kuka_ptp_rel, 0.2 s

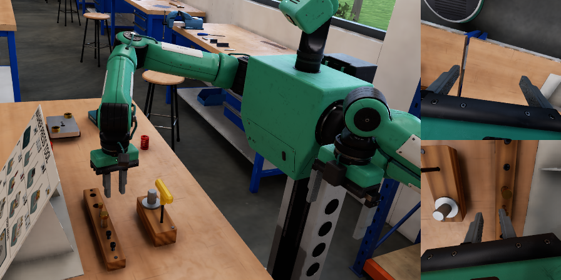R joints 101 21 -106 91 -80 78 -26, 603 -46 997, -1 0 -100, 100 7 -1, 29. L joints 106 90 -73 132 -67 114 -133, 333 419 1171, 0 0 -100, 0 100 0, 110. Torso joints 655. Base. Camera 893 802 1592, -50 -75 -43, -85 51 11

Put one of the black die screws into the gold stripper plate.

R: PTP_REL {A1 -1.73, A2 -6.42, A3 0.78, A4 -8.04, A5 0.23, A6 0.49, A7 -1.84}
L: PTP_REL {A1 0.02, A2 -0.06, A3 0.02, A4 0.03, A5 0.04, A6 0.02, A7 0.10}
